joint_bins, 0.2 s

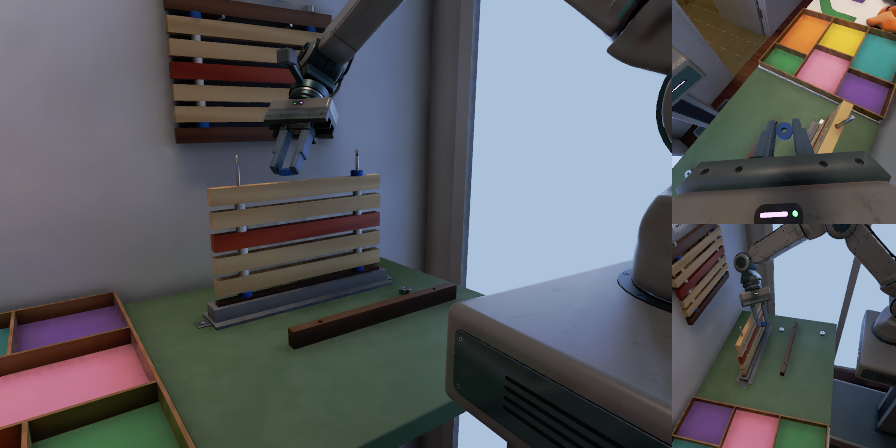R joints -1 44 13 80 27 81 51, 552 211 259, -45 50 -74, 75 67 -1, 23. Torso joints 581. Base. Camera -103 461 315, 87 -45 -21, -46 -89 -1

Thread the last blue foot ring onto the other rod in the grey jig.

122 124 124 117 145 115 164 42 128 128 128 128
